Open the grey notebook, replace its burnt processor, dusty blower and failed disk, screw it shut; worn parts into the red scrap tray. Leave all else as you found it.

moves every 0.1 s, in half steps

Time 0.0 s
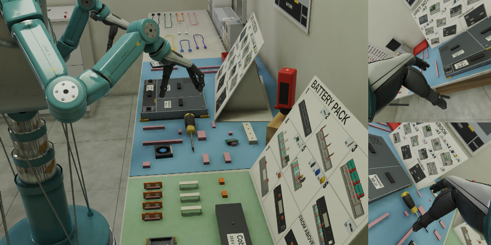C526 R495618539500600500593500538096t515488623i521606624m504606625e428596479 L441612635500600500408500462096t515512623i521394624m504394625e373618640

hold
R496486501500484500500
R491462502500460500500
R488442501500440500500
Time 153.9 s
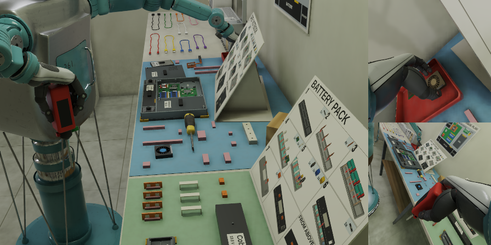C526 R432595461501599515579490560035t514513624i519563625m504563625e364599446 L559648681500600500400500495056t515489624i521418625m504418625e467572680

L473434488500506500500
L438444474501516502500
L403458460500524500500
L383468450500528500500
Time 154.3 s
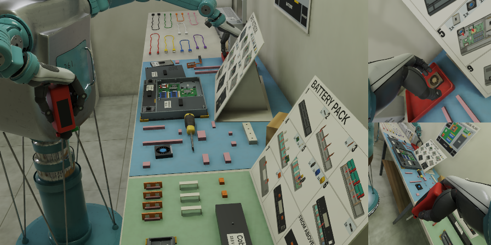C526 R432595461502599515579490560035t514513624i519563625m504563625e364599446 L547634676500600501400500505056t515489624i521418625m504417625e454566692

Rt502544487 L379470445498528501500
L382472446500528503500
L386474448500530503500
L391472444498532501500
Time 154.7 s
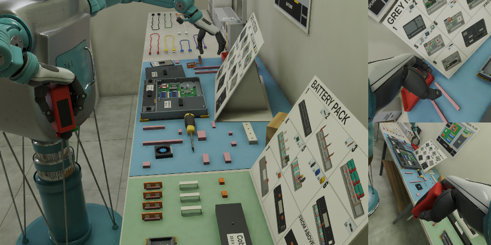C526 R432595461502599515579490560035t513513624i519563625m504564625e364599446 L522628665501600501403501525056t515489624i521418625m504417625e433571702

L396470435498534501500
L404468425500536503500
L411466417498538504500
L415464413498538504500e486508501
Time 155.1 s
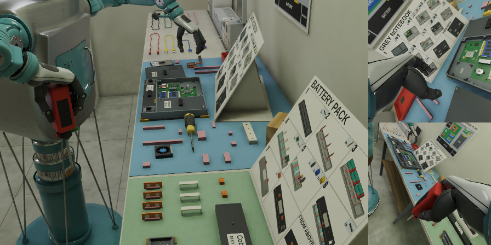C526 R432595461502599515579490560035t513513624i519563625m504564625e364599446 L502621650501600500412501548056t515489624i521418625m504417625e422575705

L423464413500538503500e499508498
L438472427500532503500e509502498
L455482446500524503500e512494499
L476494471500514503500e508492501
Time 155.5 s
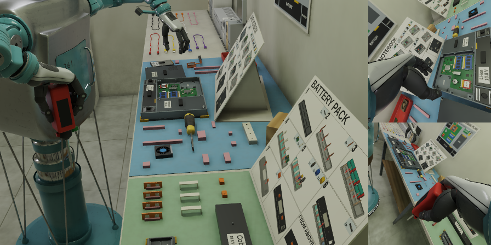C526 R432595461502599515579490560035t513513624i519563625m504564625e364599446 L488615635501600501425500566056t515489624i521418625m504417625e422575705

Rt504544487 L492496489e503496500
hold
hold
hold
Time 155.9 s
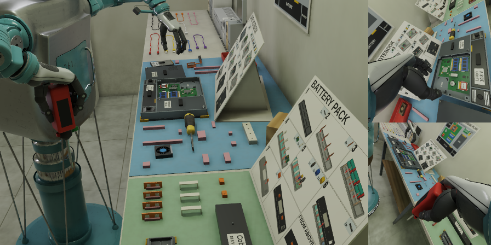C526 R432595461502599515579490560035t513513624i519563625m504564625e364599446 L487615634500600500427500568056t515489624i521418625m504417625e423575705

B503497500
B513490499
B526481499
B535473498
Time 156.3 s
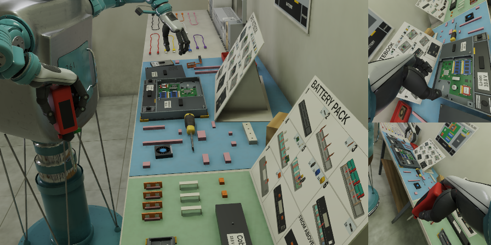C526 R435595456502599515580490560035t513513624i519563625m504564625e368599441 L491615629500600500427500568056t515489624i521418625m504417625e427575699

Rt505544487 B537471498
B532475498
B522484499
B508494500
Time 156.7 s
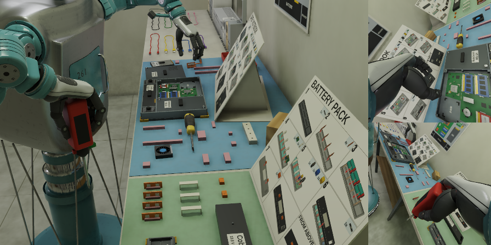C526 R446596441502599515580490559035t514513624i519563625m504564625e378599427 L502615614500600500427500569056t515489624i521418625m504417625e439575685

hold
hold
hold
hold
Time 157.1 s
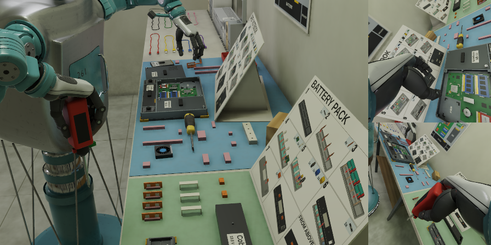C526 R446595441502599515580490559035t514513624i519563625m504564625e378599427 L502615614500600500427500569056t515489624i521418625m504417625e438575685

hold
hold
hold
L500502493500504500500t500499500i500501500m500501500
